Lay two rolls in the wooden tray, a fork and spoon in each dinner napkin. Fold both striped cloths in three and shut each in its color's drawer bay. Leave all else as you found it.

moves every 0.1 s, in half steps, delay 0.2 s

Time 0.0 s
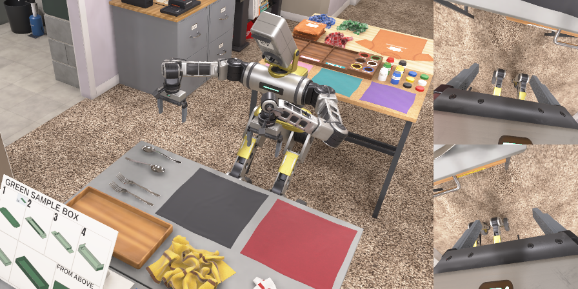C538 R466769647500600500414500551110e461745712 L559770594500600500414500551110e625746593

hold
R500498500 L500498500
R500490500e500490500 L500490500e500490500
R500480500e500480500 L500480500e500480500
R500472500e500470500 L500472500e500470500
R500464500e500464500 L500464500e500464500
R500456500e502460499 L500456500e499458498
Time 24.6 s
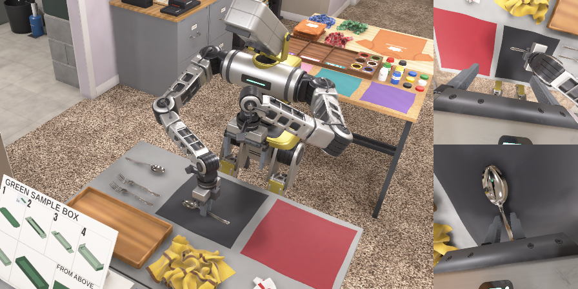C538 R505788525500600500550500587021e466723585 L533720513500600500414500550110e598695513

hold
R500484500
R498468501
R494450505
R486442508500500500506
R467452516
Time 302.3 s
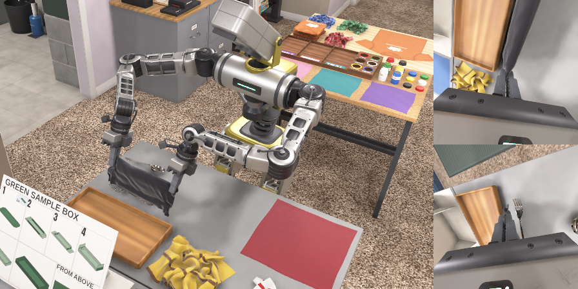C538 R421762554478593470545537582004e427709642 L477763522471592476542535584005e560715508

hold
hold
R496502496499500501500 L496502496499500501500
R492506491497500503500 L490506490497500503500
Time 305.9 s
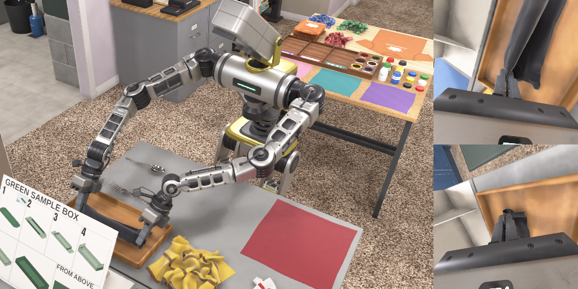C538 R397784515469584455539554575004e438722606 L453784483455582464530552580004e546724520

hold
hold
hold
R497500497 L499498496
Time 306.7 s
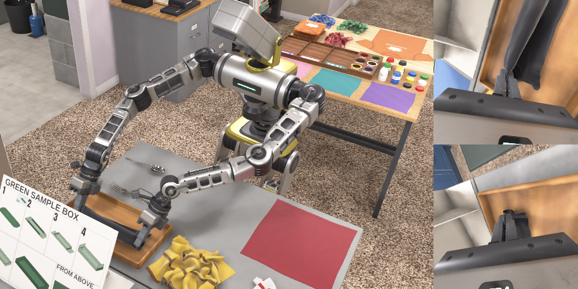C538 R396784513469584455539554575004e439722603 L452784482455582464530552580004e544724522

R500488500 L501490501
R503490509 L505490506
R504494513 L507492513
R507498516 L508498514499500501500e519496482
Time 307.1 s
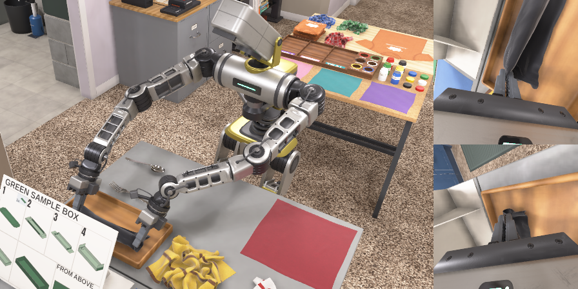C538 R396782513469584455539554574004e439721603 L452782481455581464530552580004e544723521

R508500514499500501500 L511502514
R508502514 L511502514499498501500
R508506514497500500500 L508506514
R507510513 L507510510
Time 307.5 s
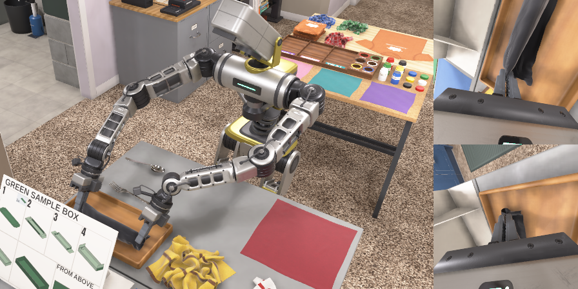C538 R397782516468583454538555574004e436721608 L453782485454581463529553580004e548723518

R504514507 L504514507
R503512503 L501512504
R501510499 L499510501
R501506499
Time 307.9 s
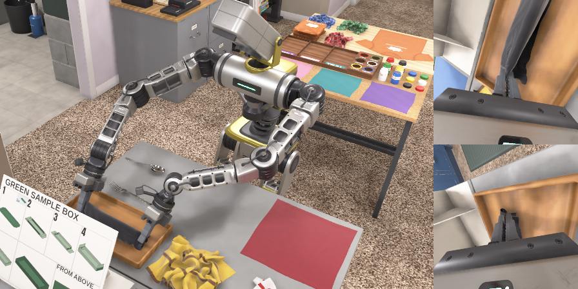C538 R398784518469583454538556574004e436723611 L454785486454581462529553580004e549725518

hold
hold
hold
hold
hold
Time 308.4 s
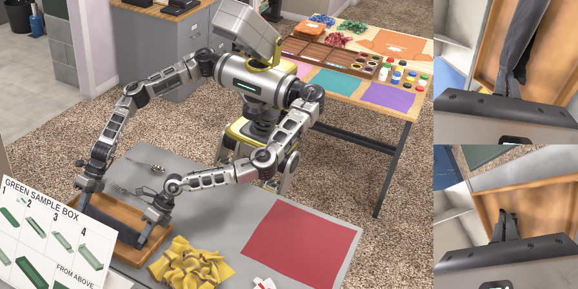C538 R398785517469583454538556574004e436723610 L454785486454581462529553580004e549725518

hold
hold
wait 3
R500500500500500500509 L500500500500500500508
hold
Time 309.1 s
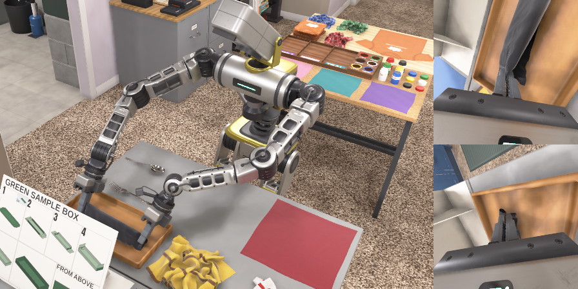C538 R398785517469583454538556574004e436723610 L454785486454581462529553580004e549725518

R500500500500500500514 L500500500500500500514
R500498500500500500505 L500498500500500500504
hold
L500500500
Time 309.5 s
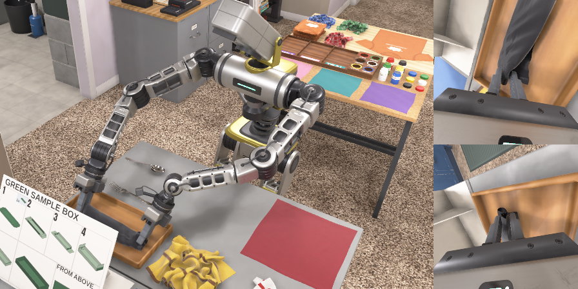C538 R398785518469583454538556574014e436723610 L454785486454581462529553580008e549725518

hold
hold
hold
hold
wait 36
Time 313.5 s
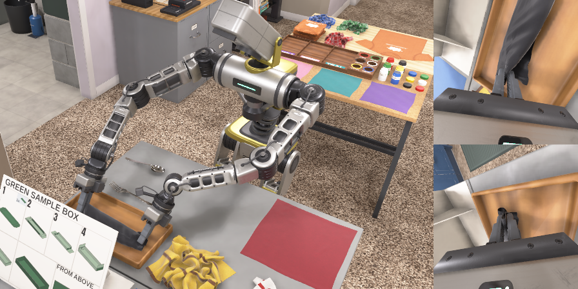C538 R398785518469583454538556574009e436723610 L454785486454581462529553580008e549725518

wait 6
R500500500500500500505 L500500500500500500506
hold
R500498500500500500503 L500498500500500500503
hold
hold
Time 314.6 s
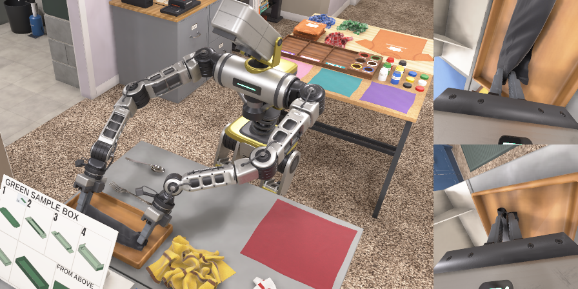C538 R398785518469583454538556574017e436723610 L454785486454581462529553580017e549725518

hold
hold
hold
hold
R498490507 L506490503
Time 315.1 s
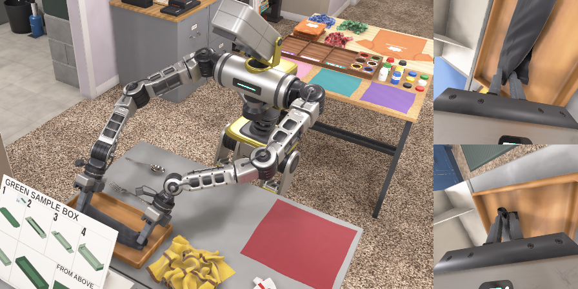C538 R398785518469583454538556574017e436723610 L454785486454581462529553580017e549725518

R497478514 L511478506
R501466521 L520468509
R508460529500500500505 L531462512500500500504
R513460532501500499500 L538460514501502499500
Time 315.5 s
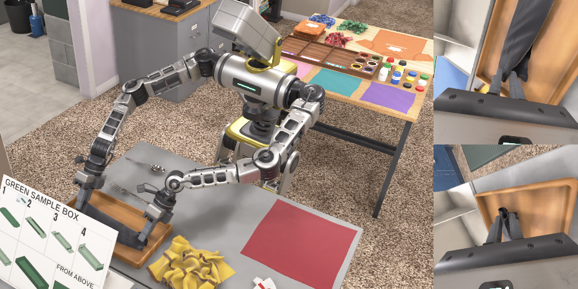C538 R398780520469583454538556574017e434721614 L457781487454581462529553580017e552723515

R519462532504500499500 L538462514502502496500
R523466533507500496500 L538466514504502493500
R527468535509500495500 L541468514507502490503
R530470535510500493500 L541470514507502487500
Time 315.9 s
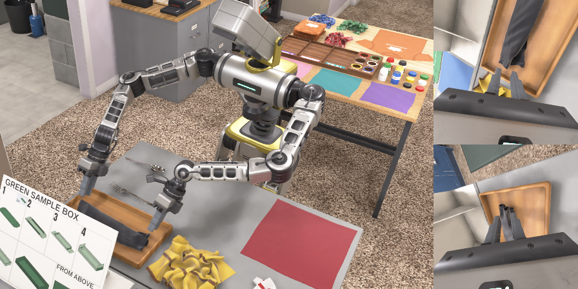C538 R402772528470585456539553575022e430717623 L465772491456582464531552580021e561720509

R533472535512500492506 L539474512509502486504
R534476534514500492500 L539478512510502485500
R537482531514500492500 L539480512509504486500
R533486524512500492500 L532484511507504487500
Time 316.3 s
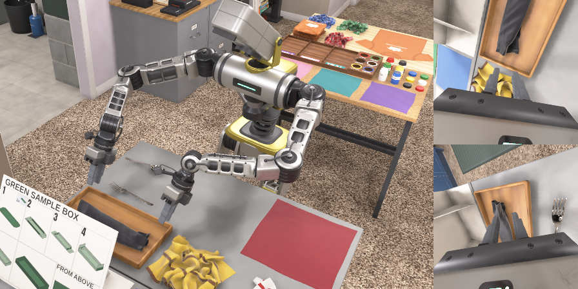C538 R409766535474589463542544579028e428713627 L474766493464588470537543583028e566716505

R524490516509500495500 L521490508506500492500
R511496509 L508496503503500494500
R503500503501500499505 L503500500501500499505
L500500500500500500500
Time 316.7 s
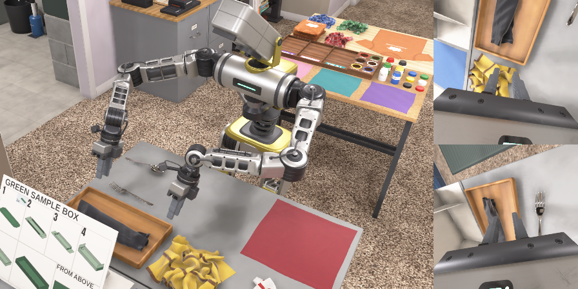C538 R415763539478592469543538582028e428711628 L479764495469592474541537584028e568714504

L500500500500500500497
R500502500500500500497
hold
R500500500
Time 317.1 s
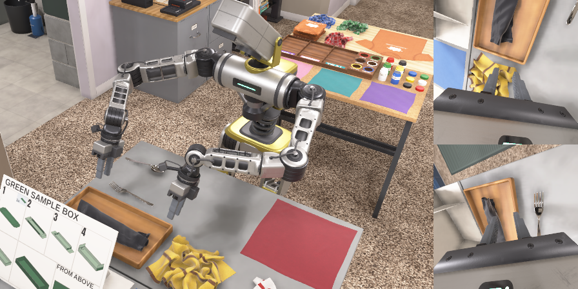C538 R415763539478593469543537582030e428712628 L479764495469592475541537584030e568714504

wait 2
R517500503501500499500 L508502500500500497505e503492497
R537500507503502497505 L518502499502500496500
R555500509504500493500 L530500497503500494500
R568500510506500492509 L537498495504502493504
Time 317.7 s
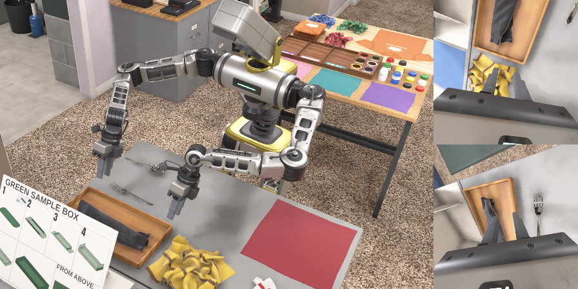C538 R417763540479593470544537582030e428712628 L480764495471592475541536584035e569713504

R576500511506500492500e500496494 L540498495503502492500
R577502512505500490503e500494492 L540500495503500492503
R575500509505500490500e502502490 L538502497503500492500
R575500509506500492503e503504483 L537500498503500492500
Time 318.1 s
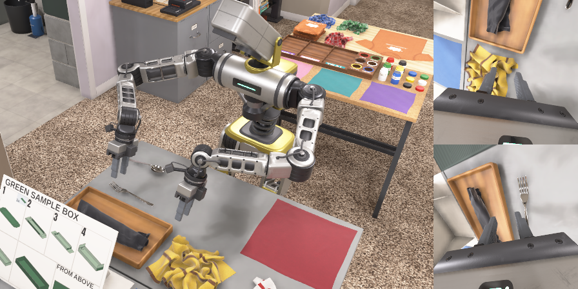C538 R433763542484595474546531583042e428711627 L488764494475594477544532584042e575712502

R578502509506500492500 L537500498503500492500
R578502509505500490500 L538500497503500492505
R576502508505500490500 L537498495504500493500
R575502506504498493505 L535498497504500493503
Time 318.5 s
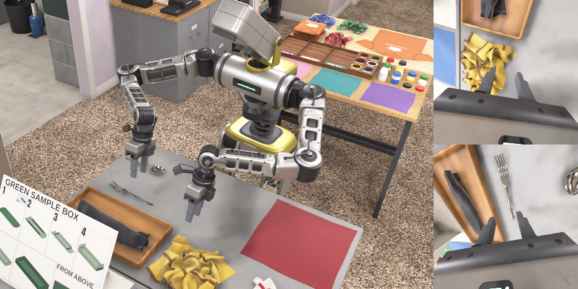C538 R449764544490597477548525584045e429712624 L497764494481596479545527585047e580711501

R575502504504498493500 L534500498504500493500
R575502504503500492500 L534502498504500493500
R575502504503500492500 L535502497504500493500
R578502504503498492504 L534502498503500494503
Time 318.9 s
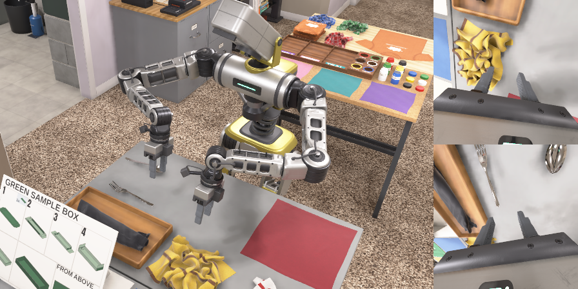C538 R466764545496598480549519585050e431714617 L505764493486597483547522586050e585711500

R578502501503498492500 L531500498503500494500
R575500501504500493500 L533500497504500496500
R574500499503500494500 L531500498504500496500
R575502498502500493500 L533500500504500496503
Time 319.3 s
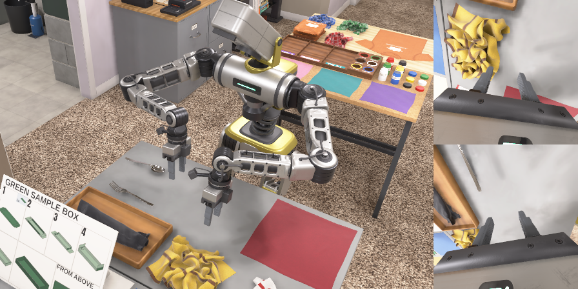C538 R483764546502598482549514586054e435717608 L512764493490598485548518586053e590711500

R576504497502500493500 L531500498504500496500
R576502497502498493505 L530502497504500496500
R577502494502498493500 L530502497506500497500
R575504492500500494500 L528502498
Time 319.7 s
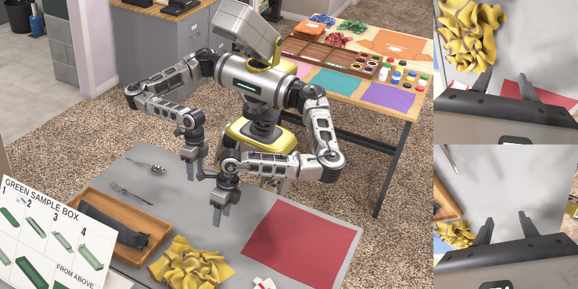C538 R500765545507598484550510586054e441720598 L519764492493599488548514587056e596710500

R577504491500500494500 L528504498503500497500
R575504492500500494500 L527506499504502496505
R574506491500500494500 L526506498
R572506489500500494500 L526508498504500499500e521494502
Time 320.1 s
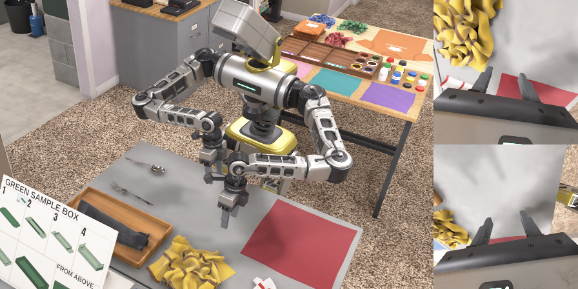C538 R517765544511598485550508586059e451723588 L525764492495599491549510587056e601710500

R574508488500498494500 L527508497504500499497
R574508488500498494500 L526508498503500497500
R575508489500500494500 L526510498503500497500
R575510489500500494500 L526512498503500497500
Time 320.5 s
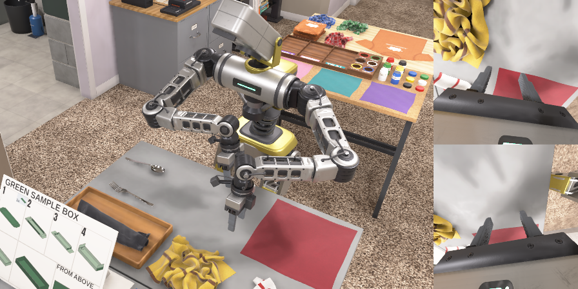C538 R533767541515598486550505587059e462725580 L531766491496600494549507587058e605710501

R575512489500500494500 L526514498504500499500
R574512488500500494500 L523516498504500499500
R574514488500500494500 L523518498503500497504
R573518486500500494504 L524522499503502497500
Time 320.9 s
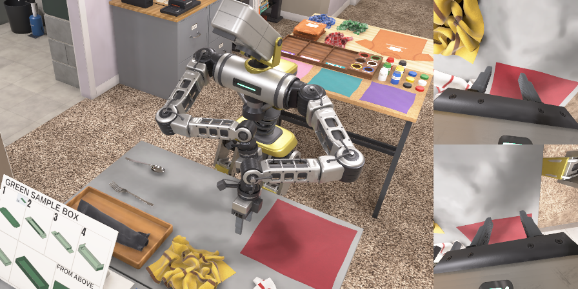C538 R550769539519597486550503587059e475727574 L537769491497600497549504587058e610710502

R570526486499500496500 L524528499503502497500
R564534489499500496497 L521536499503500497500
R543550493 L513554499
R518562496 L507566499
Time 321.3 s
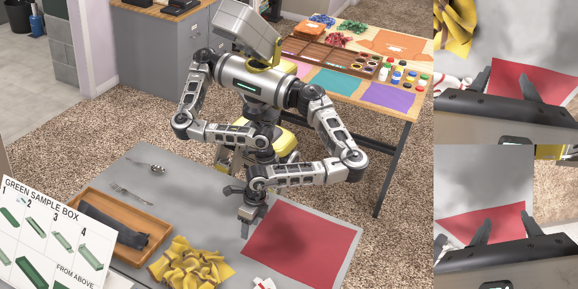C538 R566775536522597486550501587063e488729571 L542775491500600499550501587062e613712503

R504556499499500499500 L503558500
R500538500 L501540501500500500503
R500520500 L499522501
L500506500500500500497
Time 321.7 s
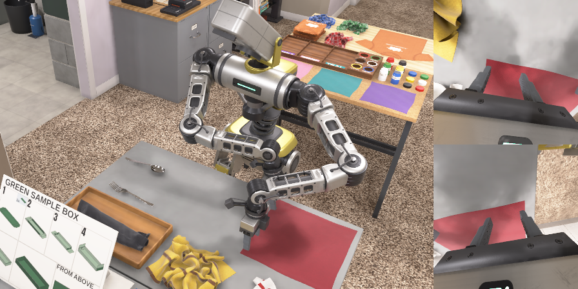C538 R570786535523596486550501587060e491734573 L543787490500600500550500587062e612717504

hold
hold
L500500500
hold
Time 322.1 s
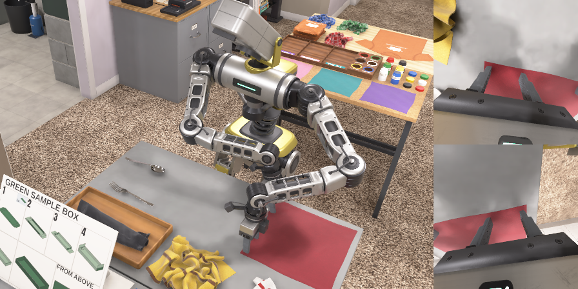C538 R570788535523596486550501587060e491734573 L543789490500600500550500587060e612717504

hold
R500502500 L500502500
R500504500 L500504500
R500506500 L500506500
R500506500 L500506500
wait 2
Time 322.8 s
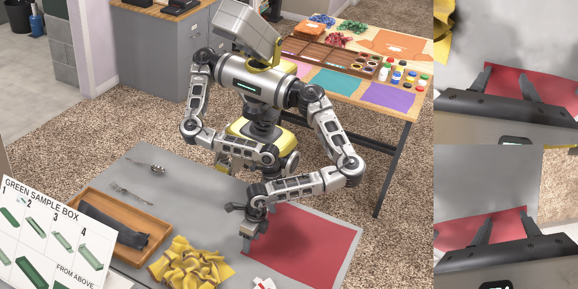C538 R570789535523596486550501587060e491735573 L543790490500600500550500587060e612718504

hold
hold
R500502500 L500502500
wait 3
L497504500
R491504505 L490504504
R481504509 L481502509
R467506515 L468502516
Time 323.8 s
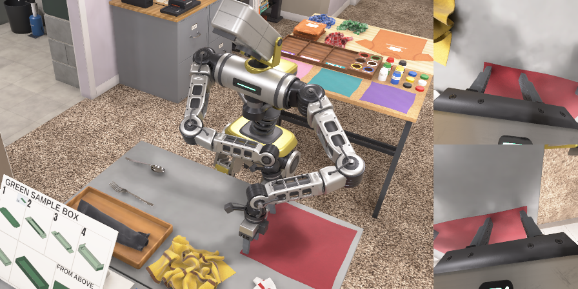C538 R569789536524596486550501587059e490735573 L543790491500600500550500587060e611718504

R460508519 L460502521
R457510521 L457502521
R455512523 L457502521
R454514521 L455502523
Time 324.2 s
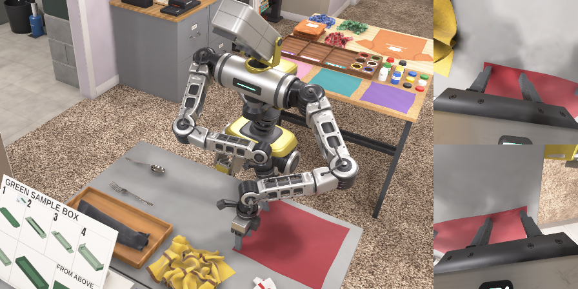C538 R562789540524596486550500587059e482735575 L535790495500600500550500587060e605720503

R453516523 L455502523
R451516524 L457502521
R450518523 L457502521
R450518523 L454502521
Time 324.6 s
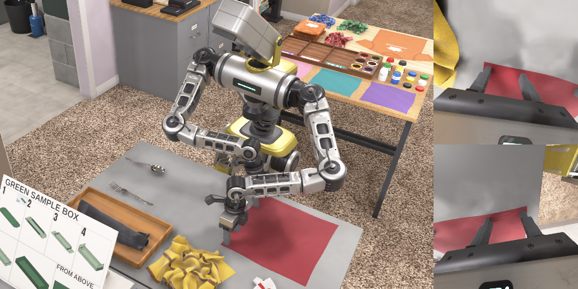C538 R553789544525596485550500587059e473736579 L526790500500600500550500587060e596722503

R450518523 L454502521
R451518524 L455502523
R450520525 L455502523
R450520525 L455502523
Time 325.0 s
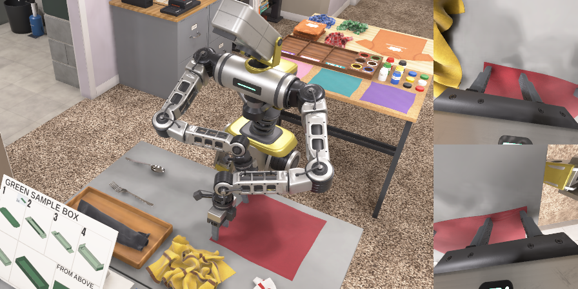C538 R544789549525596485550500587059e463735584 L516790505500600500550500587060e587724503

R448520524 L455502523
R448520524 L457502521
R450520525 L456502520
R450520525 L454502521
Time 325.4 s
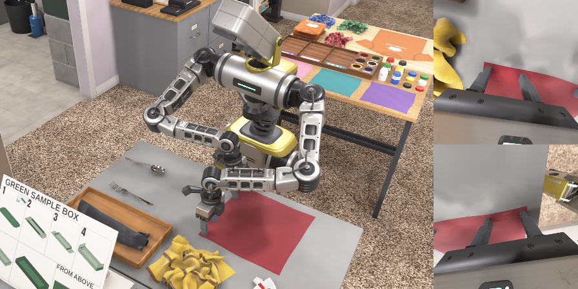C538 R535789554525596485550500587059e455734591 L507790510500600500550500587060e578725505

R450520525 L455502523
R450520525 L455502523
R450520525 L454502521
R448520524 L454502521
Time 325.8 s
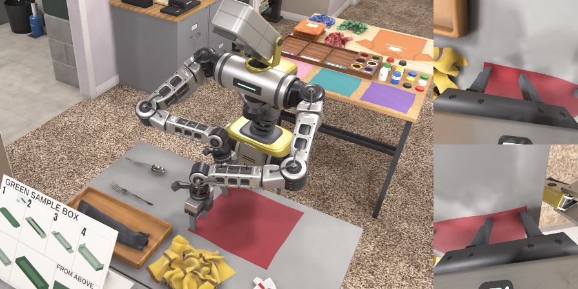C538 R525789559525596485550500587059e447732598 L497790514500600500550500587060e568726508

R448520524 L455502523
R448520527 L455502523
R448520527 L456502520
R450520525 L454502521
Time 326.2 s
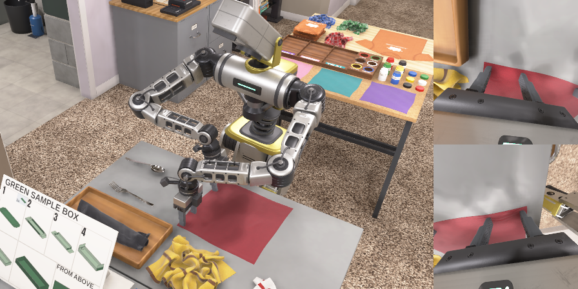C538 R516789563525596485550500587059e440729608 L488790519500600500550500587060e559726512

R450520525 L455502523
R450518525 L455502523
R450518525 L454502521
R450520525 L454502521
